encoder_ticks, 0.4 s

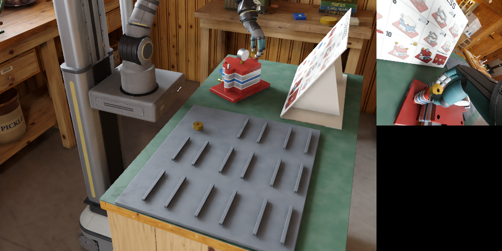R joints -82 23 -54 96 -20 63 86, 462 175 127, 0 0 -100, 68 -73 0, 22, tips 12 22 104, 18 56 105, 4 57 105. Torso joints 489. Base. Camera 728 -1111 657, -32 77 -55, 92 38 -1
1120,2304,1428,3140,1822,2767,3024,22,12,22,104,18,56,105,4,57,105,489,0,0,2048

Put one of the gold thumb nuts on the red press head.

1180,2418,1433,3016,1917,2922,3135,8,14,40,98,17,46,101,4,48,102,489,0,0,2048
